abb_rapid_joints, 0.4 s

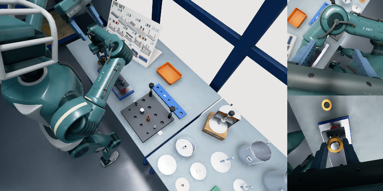R joints 106 -17 -110 73 -67 71 0, 381 165 993, 0 1 -100, 99 -11 0, 34. L joints 125 22 -60 100 123 -91 -157, 285 -28 1376, 15 -50 -85, -96 -28 0, 82. Torso joints 441. Base. Camera 74 -529 1808, 33 34 -88, 73 -68 1
T_ROB_R: MoveAbsJ [105.7,-17.0,-110.4,73.2,-67.2,71.0,0.1], vmax, fine, tool0;
T_ROB_R: g_MoveTo 33.6;
T_ROB_L: MoveAbsJ [125.0,22.0,-60.1,99.9,122.7,-90.7,-157.3], vmax, fine, tool0;
T_ROB_L: g_MoveTo 81.9;
Set_torso [441.4];
Set_base [0.0,0.0,0.0];

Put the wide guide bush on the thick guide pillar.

T_ROB_R: MoveAbsJ [104.9,-17.2,-111.2,73.2,-67.8,70.2,0.3], vmax, fine, tool0;
T_ROB_R: g_MoveTo 0.2;
Set_base [-0.1,-0.1,0.0];
